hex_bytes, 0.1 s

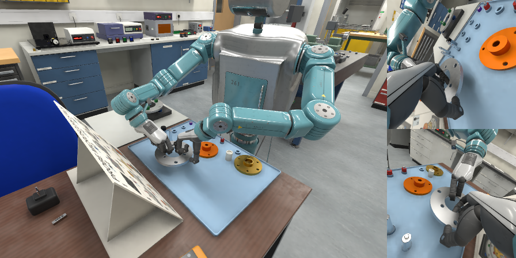R -100 464 579, 16 97 20, 76 0 -65, 20, tips 16 22 107, 17 70 108, 6 45 63. L -18 461 529, -17 97 -20, 76 0 -65, 22, tips 17 -20 107, 17 -71 108, 7 -45 63. Base. Camera 514, 2 53 85, 100 -3 0

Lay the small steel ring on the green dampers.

81F7FA7CC800800800F1D8008008008008008008008008008027FE7BB800800800EDD800800800800800800800800800800800800
